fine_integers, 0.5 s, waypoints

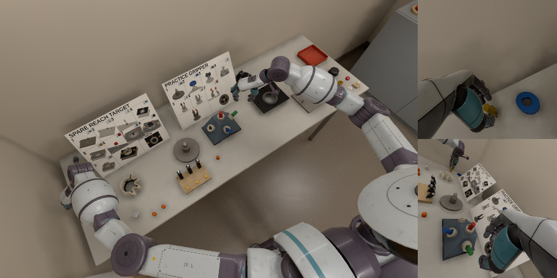R 799 -21 207, 7 3 -100, 53 85 7, 45, tips 22 25 153, 33 90 154, 9 91 154. L 661 914 57, -1 0 -100, 30 -95 0, 34, tips 21 -31 153, 33 -85 155, 9 -85 154. Base. Camera 208 386 1142, 42 -14 -90, -38 -93 -3
79939,-2099,20689,8534,29590,804,4504,2157,2512,15273,3349,9024,15409,926,9088,15415,66079,91386,5718,-31021,-4834,128,3383,2144,-3072,15290,3343,-8489,15451,891,-8500,15411,0,0,0

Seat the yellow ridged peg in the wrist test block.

79971,-2073,20761,8535,29592,804,4557,2170,2458,15275,3331,9009,15403,924,9093,15411,66192,91375,5825,-30973,-4795,113,2014,2158,-3680,15289,3342,-7586,15453,889,-7749,15413,2,4,5
